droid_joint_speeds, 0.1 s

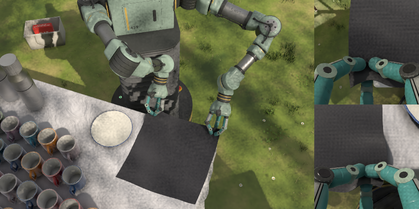R joints 96 -15 -133 117 -148 103 78, 390 -12 12, 53 -31 -79, -77 -55 -30, 0, tips 0 -9 143, 5 1 142, -7 3 142. L joints 74 59 -107 112 -157 37 -16, 538 241 11, 58 -34 -74, -11 -93 34, 6, tips 0 12 145, 9 -5 145, -9 -5 145. Torso joints 276. Camera 1193 -54 1278, -56 4 -83, 15 99 -5

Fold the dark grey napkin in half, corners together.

[0.02, -0.01, 0.02, 0.02, 0.01, 0.02, 0.00, 0.86, 0.000, 0.000, 0.000, 0.000, 0.000, 0.000, 0.000, 0.000, 0.000, 0.02, 0.06, -0.01, 0.06, 0.01, 0.01, -0.02, 0.91, 0.000, -0.014, -0.001, 0.000, 0.000, 0.000, 0.000, 0.000, 0.000, 0.000]
